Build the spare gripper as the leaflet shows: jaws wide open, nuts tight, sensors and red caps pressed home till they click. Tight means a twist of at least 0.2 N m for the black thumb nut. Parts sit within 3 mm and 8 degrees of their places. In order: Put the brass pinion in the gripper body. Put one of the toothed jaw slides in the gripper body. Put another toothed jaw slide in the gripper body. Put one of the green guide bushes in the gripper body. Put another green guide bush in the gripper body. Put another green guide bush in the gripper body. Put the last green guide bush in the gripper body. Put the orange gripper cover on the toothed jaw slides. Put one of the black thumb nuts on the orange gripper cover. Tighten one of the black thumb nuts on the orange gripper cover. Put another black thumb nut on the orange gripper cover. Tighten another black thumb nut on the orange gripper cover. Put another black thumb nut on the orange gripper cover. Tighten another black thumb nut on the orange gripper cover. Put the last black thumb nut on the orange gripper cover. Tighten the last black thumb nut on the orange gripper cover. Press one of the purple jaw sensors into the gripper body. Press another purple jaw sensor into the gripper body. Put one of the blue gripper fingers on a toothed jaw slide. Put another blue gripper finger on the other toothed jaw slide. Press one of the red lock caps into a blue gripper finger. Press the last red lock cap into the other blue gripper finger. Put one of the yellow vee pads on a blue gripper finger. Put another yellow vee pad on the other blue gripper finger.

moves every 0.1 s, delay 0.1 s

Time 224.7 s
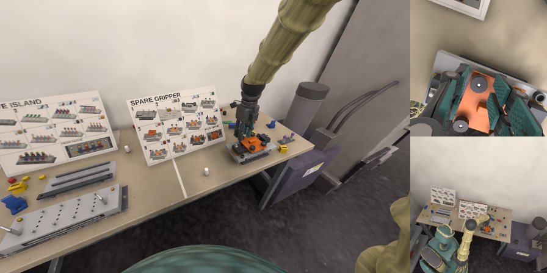C539 R545600378500600500583500556037e546462289

R499500500500447500500
R500500500500458501500
R500501500500472501500
R499508500500486500500
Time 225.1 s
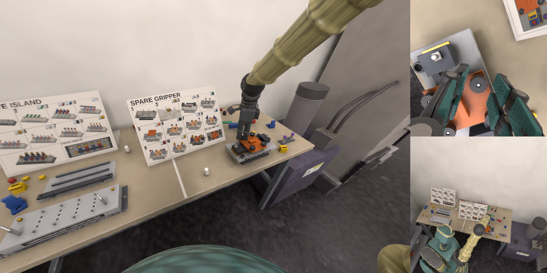C539 R545600378500600500520500598037e567463290

R499513500500496500463e503506509
R500510500e502504506
R500503499500501500500e501501502
R500499499
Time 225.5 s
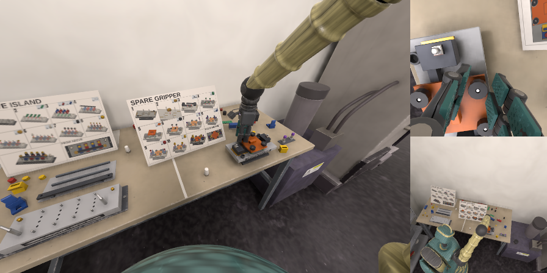C539 R545603378500600500507500600025e571465293

hold
hold
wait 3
R500499500500504500500
R500499500500521500500
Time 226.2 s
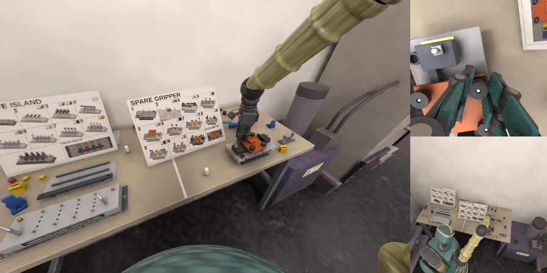C539 R545604378500600500507500600023e571465293

R500499500500539500500e462494496
R499499499500548499500e454494495
R499499500500546499500
R499499500500528499500
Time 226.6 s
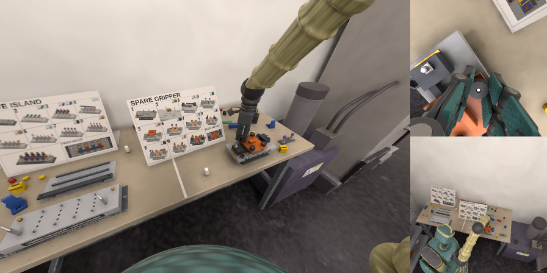C539 R545604378500600500554500584021e558463292

R499499500500510499500
R498499500
hold
R498499500500504500500
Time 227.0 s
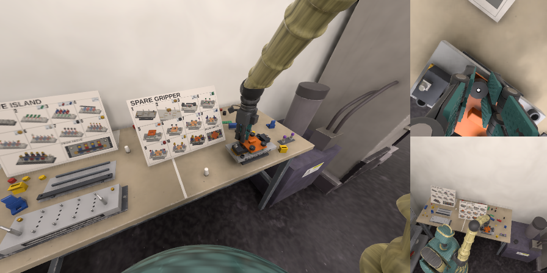C539 R545604378501600500573500568020e550463292

R498500500500522500500
R498500500500537500500e468501497
R499500500500528500500
hold
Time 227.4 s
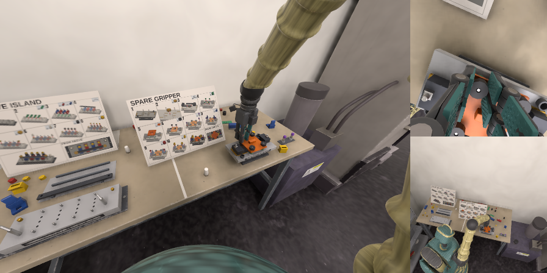C539 R545603378500600500590500544021e543463291

R499500500500503500500
hold
R499500500500505500500
R499500500500523500500
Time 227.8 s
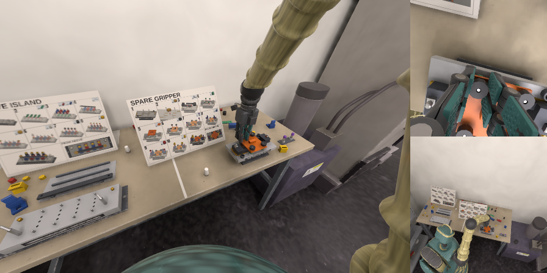C539 R545603378500600500593500536021e541463291

R499500500500538500500
R499500500500529499500
Re489501499
R499500500
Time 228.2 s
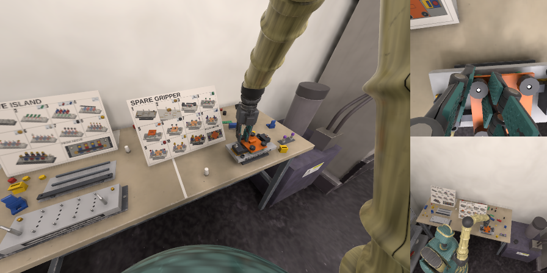C539 R545603378500600500600500500022e531465291

hold
hold
hold
R499500500501501500510
